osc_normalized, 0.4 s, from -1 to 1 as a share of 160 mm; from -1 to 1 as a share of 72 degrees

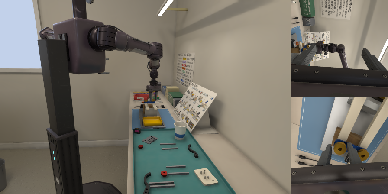R 572 -113 989, 0 -1 -100, -96 29 0, 36. L 429 305 1241, 71 -71 0, 0 0 100, 110. Base. Camera -413 -919 1349, 72 65 -26, 67 -74 2

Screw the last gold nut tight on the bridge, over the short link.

[-0.004, -0.005, 0.000, 0.004, 0.002, 0.683, 0.34, 0.000, 0.000, 0.000, 0.000, 0.000, 0.000, -1.00, 0.000, 0.000, 0.000]
